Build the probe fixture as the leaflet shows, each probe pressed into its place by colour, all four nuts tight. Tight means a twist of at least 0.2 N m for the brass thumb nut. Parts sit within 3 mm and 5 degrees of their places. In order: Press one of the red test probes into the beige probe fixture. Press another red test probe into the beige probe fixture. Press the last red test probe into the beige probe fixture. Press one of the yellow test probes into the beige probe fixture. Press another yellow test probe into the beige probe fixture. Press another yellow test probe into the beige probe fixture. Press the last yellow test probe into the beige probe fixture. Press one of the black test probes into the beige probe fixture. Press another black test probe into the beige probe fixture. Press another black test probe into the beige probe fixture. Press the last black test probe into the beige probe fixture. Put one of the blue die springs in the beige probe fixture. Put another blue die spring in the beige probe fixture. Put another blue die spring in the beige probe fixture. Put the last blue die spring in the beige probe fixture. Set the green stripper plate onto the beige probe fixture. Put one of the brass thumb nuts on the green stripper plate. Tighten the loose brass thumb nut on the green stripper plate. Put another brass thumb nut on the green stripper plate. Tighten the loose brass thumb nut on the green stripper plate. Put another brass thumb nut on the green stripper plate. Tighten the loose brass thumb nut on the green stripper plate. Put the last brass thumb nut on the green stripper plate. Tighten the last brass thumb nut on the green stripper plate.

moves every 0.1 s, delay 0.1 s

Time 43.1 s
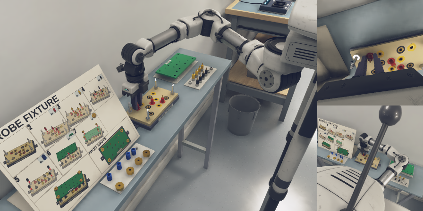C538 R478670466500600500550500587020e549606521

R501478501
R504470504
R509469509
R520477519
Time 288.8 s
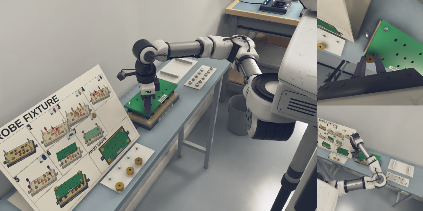C538 R489661448500600500487500599025e573616479

R501501500500539500500
R501501500500549500500
R501501500500554499500
R501501500500555499500
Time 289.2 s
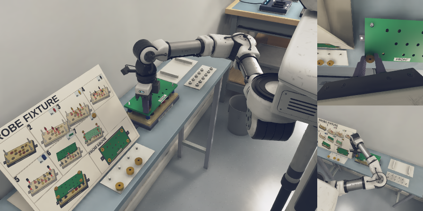C538 R489661448499600500542500591025e574613479

R500501500500556500500
R500500501500556500500
R500500501500556500500
R501501501500556500500
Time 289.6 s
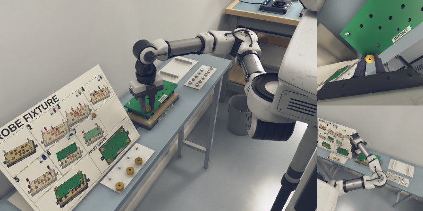C538 R489661448500600500594500534024e574608478

R501501501500556500500
R501501500500556500500
R501501500500556500500
R501500500500556500500
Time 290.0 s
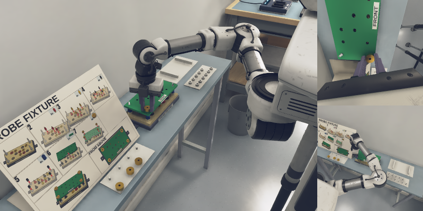C538 R489661448499600500591500458024e575603477

R501500501500556499500
R501500501500556499500
R501500501500556499500
R501500500500556500500
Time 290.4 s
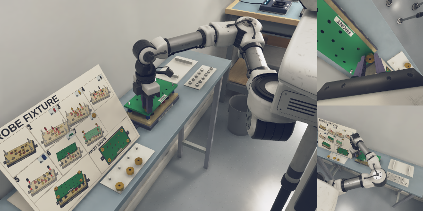C538 R489661448500600500534500406024e575597475

R501500500500556500500e501488496
R501500500500556499500e500502500
R501500500500556499500
R501500500500555499500e500496499
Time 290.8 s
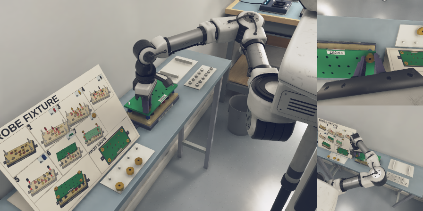C538 R489661448500600500457500410024e575595475

R501500500500555500500e500502501
R501499499500556500500e500502501
R501499499500556500500
R501499499500556500500e500501500
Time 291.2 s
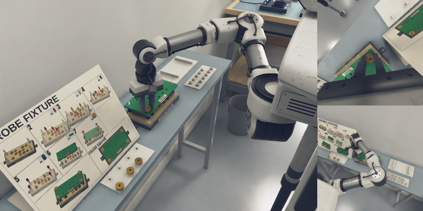C538 R489661448500600500406500467024e575593474

R501499499500556500500
R500499499499555500500e500495498
R500499499499553500500
R500499499500546500500
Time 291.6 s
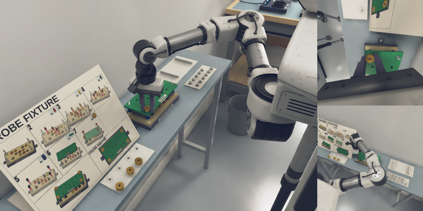C538 R489661448500600500409500542024e576591473

R500499500500534500500e499501501
R500499500500521500500e500513505
hold
hold
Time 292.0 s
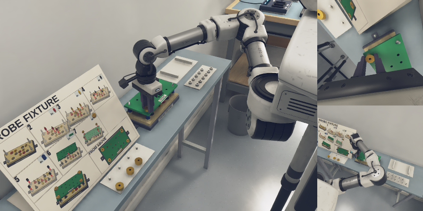C538 R489661448500600500435500576024e575593474

R500499500500500500500
hold
R500499500500500500515
R500499500500500500511
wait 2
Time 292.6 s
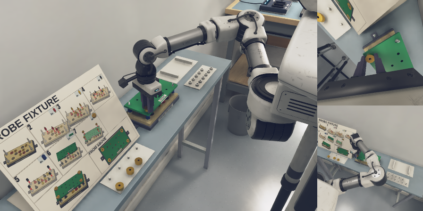C538 R489661448500600500436500577032e575593474

hold
hold
R500500500500496500500
R500501499500488500500
R500501499500479500500
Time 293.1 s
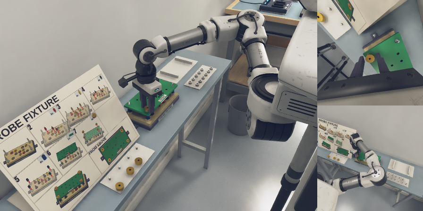C538 R489661448500600500433500574035e575593474

R500501500500472500500
R500500501500463500500
R500500501500453500500e500517505
R500500500500447500500
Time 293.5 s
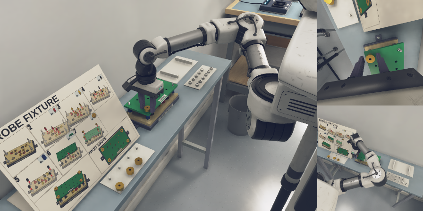C538 R489661448500600500407500538035e576598476

R500500500500444500500
R500500500500444500500
R500500499500444500500
R500500500500444500500
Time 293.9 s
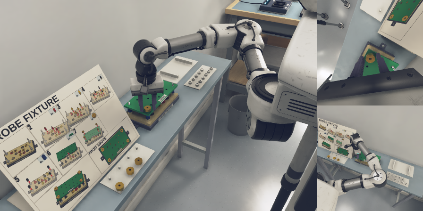C538 R489661448500600500408500462035e575604477

R500500500500444500500
R500500500500444500500
R500500500500444500500e498515503
R500500500500444500500
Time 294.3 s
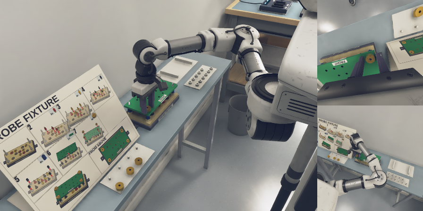C538 R489661448500600500462500407035e574609478

R501500500500445500500
R501501500500445500500
R500500500500444500500
R500500500500444500500
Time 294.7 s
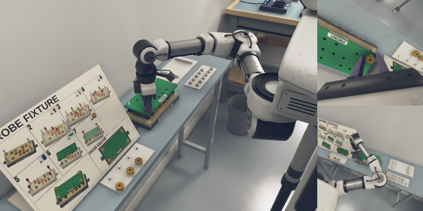C538 R490661448500600500539500408035e574613479

R499500500500444500500
R500500500500444500500e498512501
R500500500500444500500e501499500
R499501500500444500500e501492499
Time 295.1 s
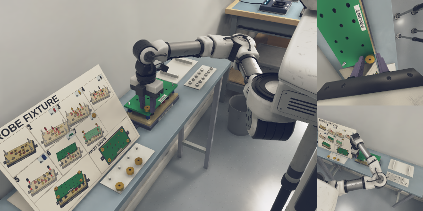C538 R489661448500600500593500463035e573616479

R499500500500444500500
R499500499500444500500
R500499500500444500500
R500500500500444500500e500500500
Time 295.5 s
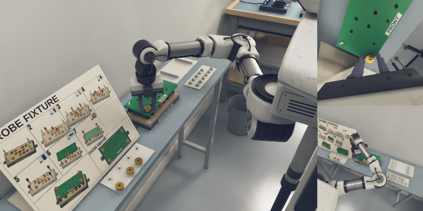C538 R489661448500600500592500540035e573616479

R500500500500444500500e501491499
R500500500500445500500
R500500500500444500500
R500500500500448500500
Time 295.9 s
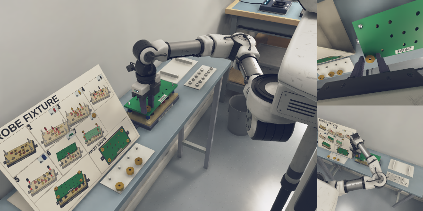C538 R489661448500600500537500593035e573616479

R500500500500456500500
R500499500500470500500
R500499500500486500500
hold
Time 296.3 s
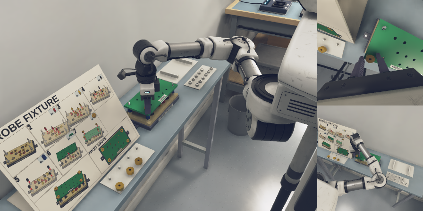C538 R489661448500600499484500599035e573618479

hold
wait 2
R500500500500500500485
hold
hold
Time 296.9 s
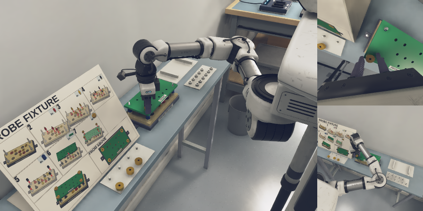C538 R489661448500600499483500599033e573618479

hold
hold
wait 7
R500500500500508500490
R501500500500518500500
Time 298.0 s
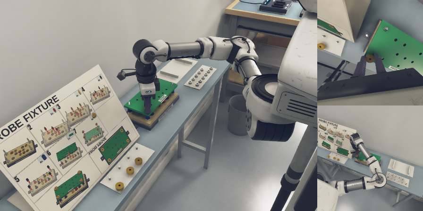C538 R489661448500600500486500599025e573617479

R501501500500533500500
R501501500500545500500
R501501500500553499500
R501501500500555499500
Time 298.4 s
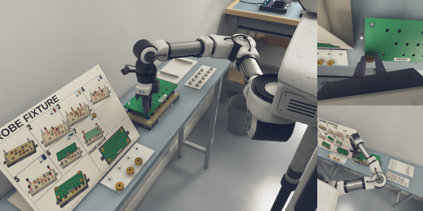C538 R489661448499600500542500591025e574614479

R501501500500556500500
R501501500500556500500
R501501500500556500500
R500501500500556500500
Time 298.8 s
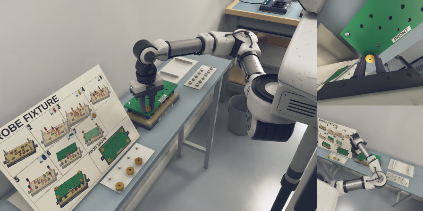C538 R489661448499600500594501534024e574610478

R500501500500556500500
R500500501500556500500
R500500501500556500500
R501500501500556500500
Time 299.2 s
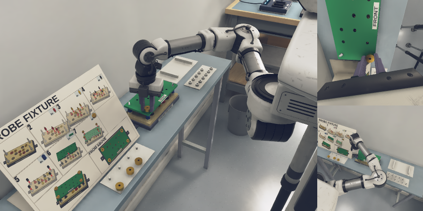C538 R489661448500600501591501458023e575605477

R501500501500556500500
R501500501500556500500
R501500501500556500500
R501500501500556500500
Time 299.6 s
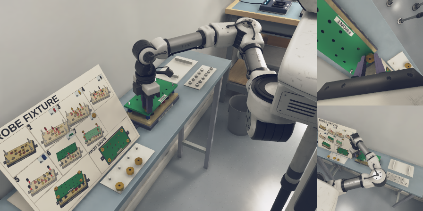C538 R489661448500600501534501406023e575598476

R501500501500556500500
R502500501500556500500e502487496
R502500500500556500500e502501501
R502500500500556500500e501503501
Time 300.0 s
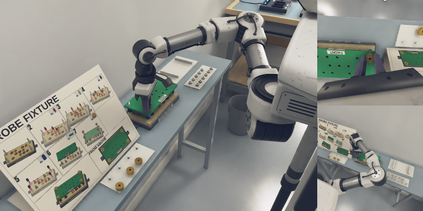C538 R489661448500600500457500410023e575594475

R502500500500556500500
R502500500500556500500e501501500
R502500500500556500500e501503501
R501500500499555500500
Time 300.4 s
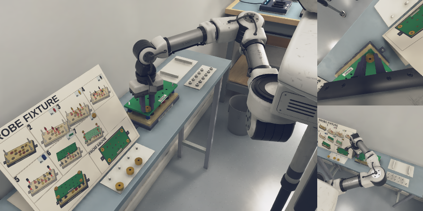C538 R489661448500600501406500467023e576595475

R501500500499555500500e500501501
R501500500500556500500e500503501
R501500499500555500500
R501500499500551500500
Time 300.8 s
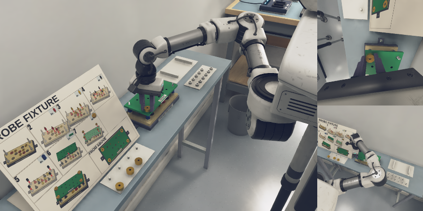C538 R489661448500600500410500543023e576593474

R500500499500540500500
R500500500500528500500
R500500500500514500500
R500500500500505500500
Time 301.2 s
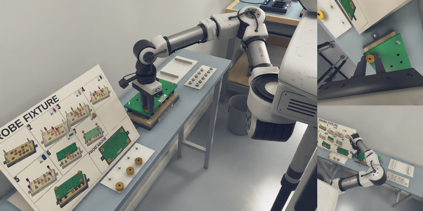C538 R489661448500600500435500576023e575589473

hold
hold
R500500500500500500515
R500500500500500500512
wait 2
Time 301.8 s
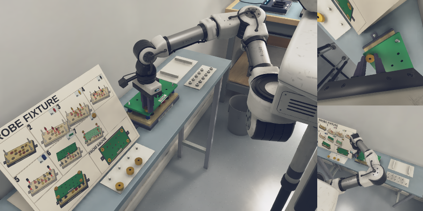C538 R489661448500600500436500577030e575589473

R500500500500499500500
R500500500500492500500
R500501500500484500500
R500501500500475500500
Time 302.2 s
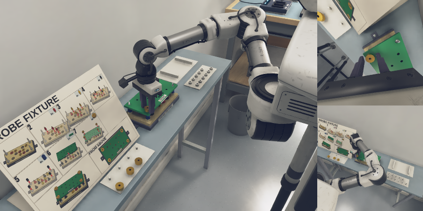C538 R489661448500600500431500572035e576590473

R499501499500467500500
R499500500500457500500e499517506
R500500500500450500500
R500500500500446500500
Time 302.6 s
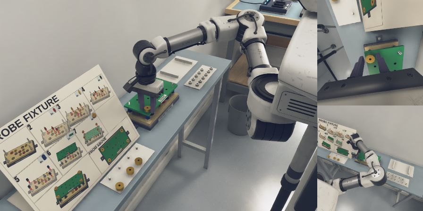C538 R489661448500600500404500529035e575596475

R500500500500444500500
R500500500500444500500
R500501500500444500500
R500501499500444500500
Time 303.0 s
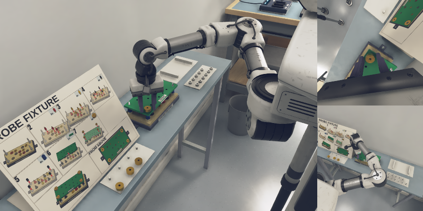C538 R489661448500600500412500453035e575602477

R501500499500444500500
R500500500500444500500e499516503
R500500501500444500500
R500500500500444500500
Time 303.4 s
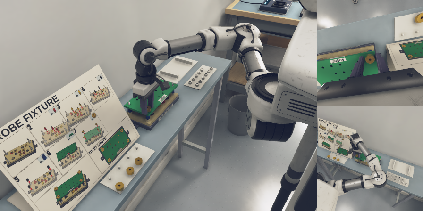C538 R489661448500600500472500404035e575608478

R500499500500444500500
R500500500500444500500
R499501501500445500500
R499501500500445500500
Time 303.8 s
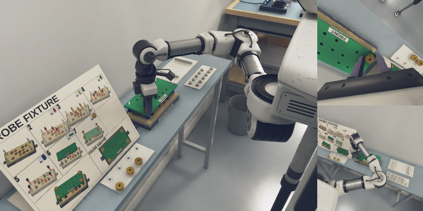C538 R489661448500600500548500412035e574612479

R500500499500444500500
R500499499500444500500
R500500500500444500500
R500500501500444500500
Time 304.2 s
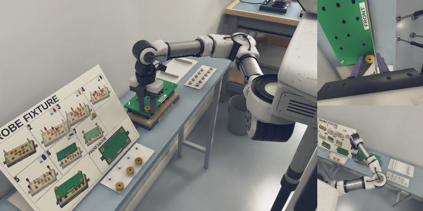C538 R489661448500600500596500472035e573616479

R501500500500444500500e502496500
R500500500500444500500e502492500
R500499500500444500500
R500500500500444500500
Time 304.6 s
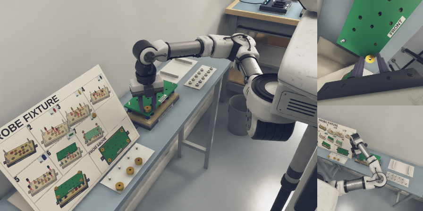C538 R489661448500600500588500548035e573615479

R500501500500444500500
R500501500500444500500
R500500500500446500500
R500500500500453500500
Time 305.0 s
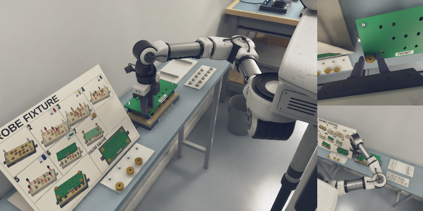C538 R489661448500600500527500596035e573618479

R500500500500462500500
R500500500500477500500
hold
hold
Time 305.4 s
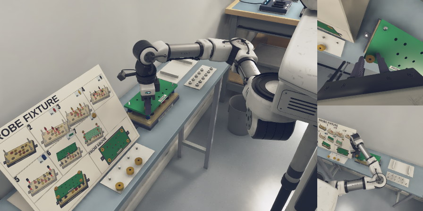C538 R489661448500600500483500598035e573619479

hold
hold
R500500500500500500465
hold
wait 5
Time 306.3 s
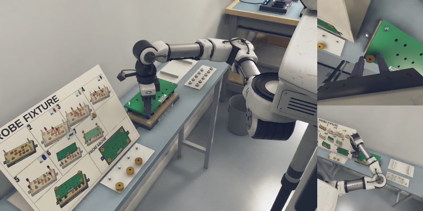C538 R489661448500600500483500598026e573619479

hold
R500500500500505500500
R500500500500513500500
R500500500500525500500
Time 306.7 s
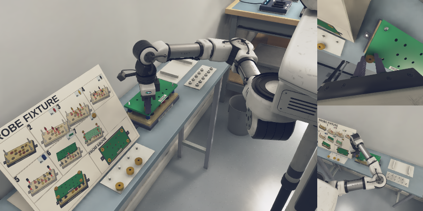C538 R489661448500600500487500599025e573619479

R501500500500539500500
R501500500500549500500
R501500500500554500500
R501499501500555500500e501494499
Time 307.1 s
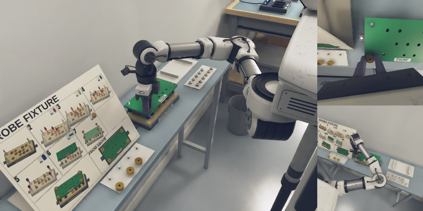C538 R489661448499600500542500591025e574616479

R501499501500554500500
R501499501500547500500
R501499500500535500500
R501499500500521500500
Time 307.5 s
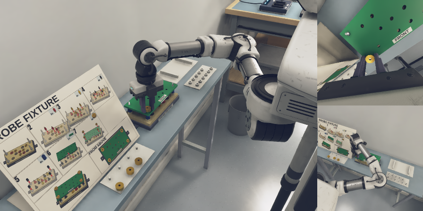C538 R489661448499600500591500542025e574614479

R501499500500509500500
hold
hold
R501499501500508500500
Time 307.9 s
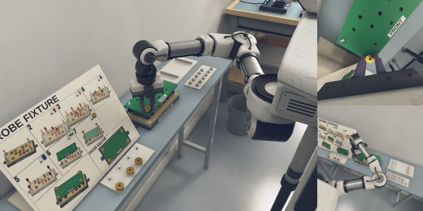C538 R489661448499600500595500530025e574613479

R501499501500519500500
R501499500500533500500
R501499500500545500500
R501499500500552500500
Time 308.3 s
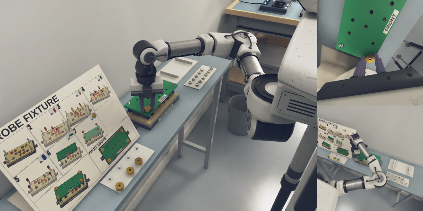C538 R489661448500600500600500497025e574611478

R501499501500555500500
R501499501500554500500
R501499500500551500500
R501499500500541500500e501494499
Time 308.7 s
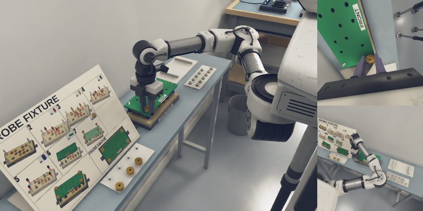C538 R489662448500600500571500429025e575606478

R501499500500529500500
R501499500500515500500
hold
hold
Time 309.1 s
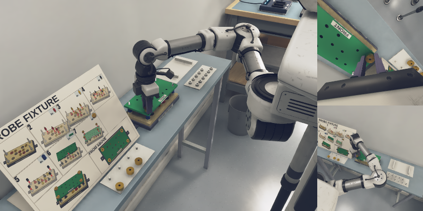C538 R489662448500600500542500409025e575605477

R501499500500508500500
R501499500500519500500
R501499500500533500500
R501499500500544500500
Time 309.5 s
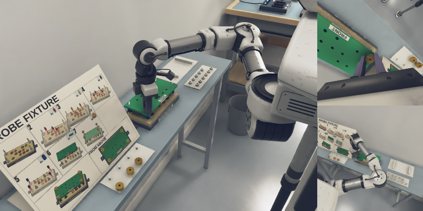C538 R489662448500600500525500403025e575603477

R500500500500552500500
R500500500500555500500
R500500500500555500500
R500500500500552500500
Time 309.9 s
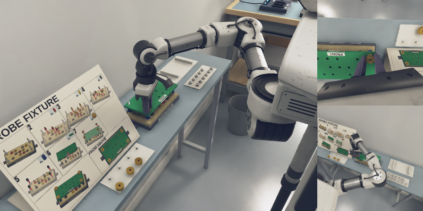C538 R490662448500600500456500410023e576597475

R500500500500542500500
R500500500500530500500
R500500501500516500500
hold
